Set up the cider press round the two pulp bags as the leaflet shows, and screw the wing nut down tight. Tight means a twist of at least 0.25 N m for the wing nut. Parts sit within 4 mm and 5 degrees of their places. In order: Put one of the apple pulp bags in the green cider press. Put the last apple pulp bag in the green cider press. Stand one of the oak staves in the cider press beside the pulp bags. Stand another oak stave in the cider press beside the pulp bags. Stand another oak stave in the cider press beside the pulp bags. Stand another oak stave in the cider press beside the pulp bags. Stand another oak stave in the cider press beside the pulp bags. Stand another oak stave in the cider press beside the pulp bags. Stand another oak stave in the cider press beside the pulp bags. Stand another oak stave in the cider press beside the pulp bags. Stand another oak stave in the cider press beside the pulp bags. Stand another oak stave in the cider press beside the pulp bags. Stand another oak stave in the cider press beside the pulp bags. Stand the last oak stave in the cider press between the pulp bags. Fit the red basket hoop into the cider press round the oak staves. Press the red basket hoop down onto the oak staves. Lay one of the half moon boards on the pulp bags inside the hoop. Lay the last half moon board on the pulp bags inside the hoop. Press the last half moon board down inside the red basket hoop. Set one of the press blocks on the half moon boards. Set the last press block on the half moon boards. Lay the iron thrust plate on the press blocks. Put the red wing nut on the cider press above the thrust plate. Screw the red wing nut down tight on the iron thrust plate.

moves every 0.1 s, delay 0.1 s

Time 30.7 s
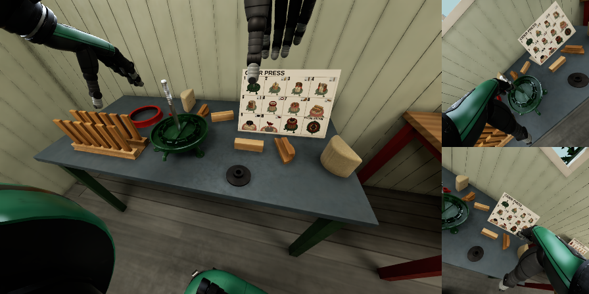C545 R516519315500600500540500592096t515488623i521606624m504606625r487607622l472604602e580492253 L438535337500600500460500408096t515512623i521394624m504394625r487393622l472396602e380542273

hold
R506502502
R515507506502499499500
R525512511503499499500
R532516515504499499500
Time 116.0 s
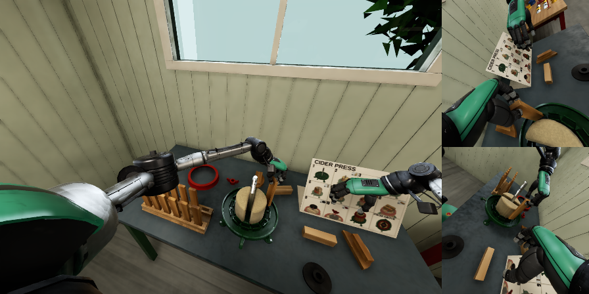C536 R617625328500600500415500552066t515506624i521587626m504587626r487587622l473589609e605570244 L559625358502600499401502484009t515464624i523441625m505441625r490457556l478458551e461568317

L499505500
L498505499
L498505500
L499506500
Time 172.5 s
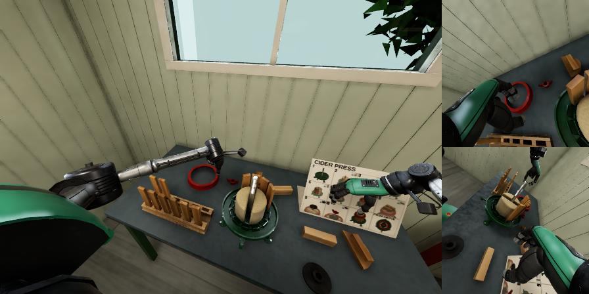C536 R617625328500600500415500552066t515506624i521587626m504587626r487587622l473589609e605570244 L496626379498600500499500400036t515479625i524428625m506428625r490460566l479461559e424572311

L455501503500506499500
L455501503499506500500
L455501502499506500500
L455501502500506499500
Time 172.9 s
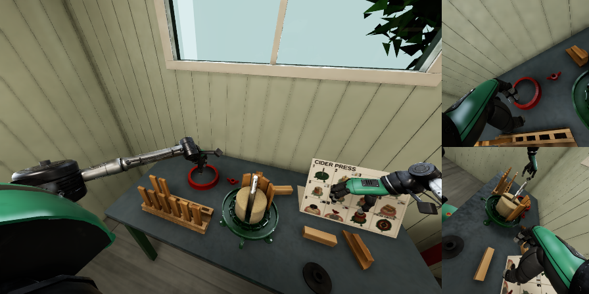C536 R618625328500600500415500552066t515506624i521587626m504587626r487587622l473589609e605570244 L477626380499600500490500401036t515479625i524428625m506428625r490460566l479461559e409565305

L456502502500506499500
L456502502500506500500
L455501503500506500500
L455501504499506500500
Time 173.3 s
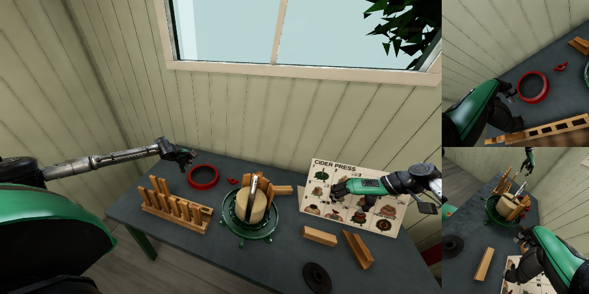C536 R617625328500600500415500552066t515506624i521587626m504587626r487587622l473589609e605570244 L457627382499600500480500402036t515479625i524428625m506428625r490460566l479461559e397557298

L455503504499506500500
L457507502500506499500
L459513502500506499500
L461518502500506500500
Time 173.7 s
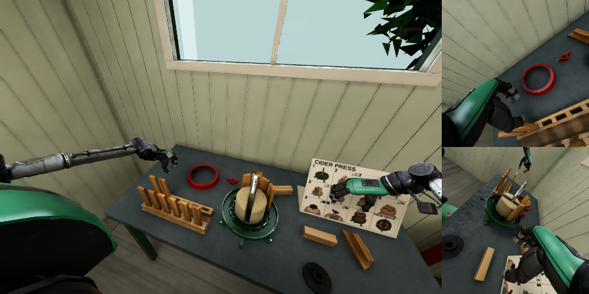C536 R617625328500600500415500552066t515506624i521587626m504587626r487587622l473589609e605570244 L438629383500600500471500404036t515479625i524428625m506428625r490460566l479461559e391549293

L468521501500505500500
L476522500500504500500
L487523500
L495524500
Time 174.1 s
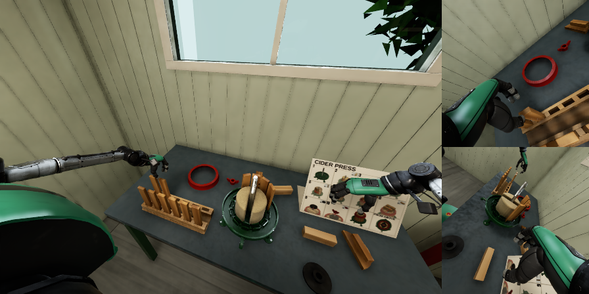C536 R618625328500600500415500552066t515506624i521587626m504587626r487587622l473589609e605570244 L425638384500600500465500406036t515479625i524428625m506428625r490460566l479461559e390550292

L500525499
L501524499
L500518500
L500512500
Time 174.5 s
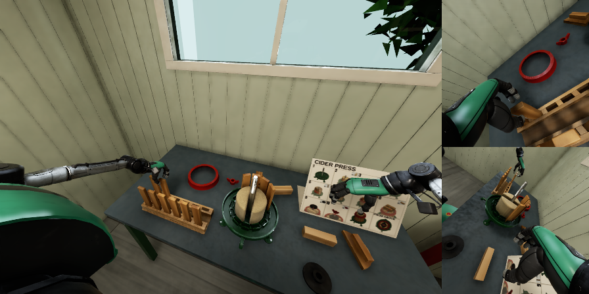C536 R617625328500600500415500552066t515506624i521587626m504587626r487587622l473589609e605570244 L425649384500600499464500407036t515479625i524428625m506428625r490460566l479461559e393556293

L501506500
hold
L500499500
hold
Lt500497500i500502500m501503500
Lt500494500i500504500m501505500
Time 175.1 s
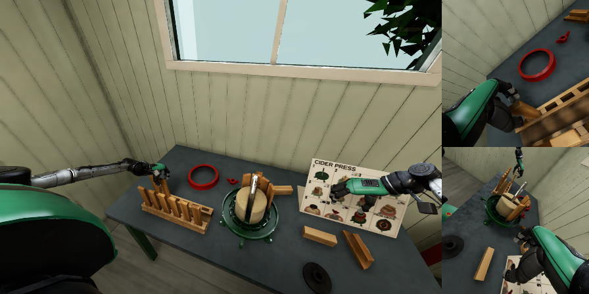C536 R617625328500600500415500552066t515506624i521587626m504587626r487587622l473589609e605570244 L425651384500600500465500406036t515479625i524428625m506428625r490460566l479461559e394558294

Lm500505500
Lt500495500i500504500m500505500
Lt500495500i500504500m500505500
Lt500495500i500504500m500505500
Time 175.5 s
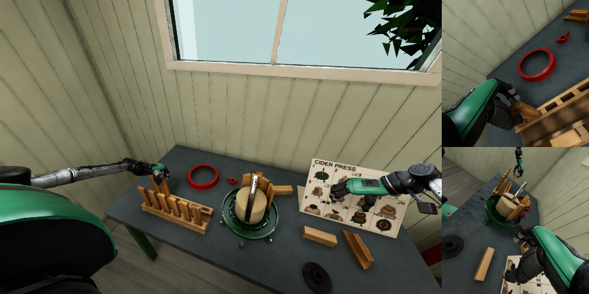C536 R617625328500600500415500552066t515506624i521587626m504587626r487587622l473589609e605570244 L425651384500600500465500406025t515473625i524432625m506434625r490460566l479461559e394558294

Lt500496500i500504500m500505500
Lt500495500i500504500m500505500
Lt500495500i500504500m500505500
Lt500500499i500504501m500501500
